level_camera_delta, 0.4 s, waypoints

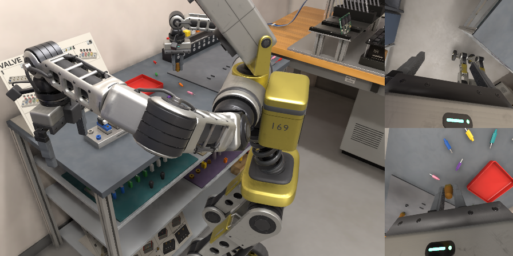R -60 666 1375, 0 100 0, -99 0 -13, 21. L -279 489 608, 0 100 0, 30 0 95, 110. Base. Camera 805, 0 59 81, 100 -1 0

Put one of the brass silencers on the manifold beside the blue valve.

R486496492500487500494 L500500500 B500500500
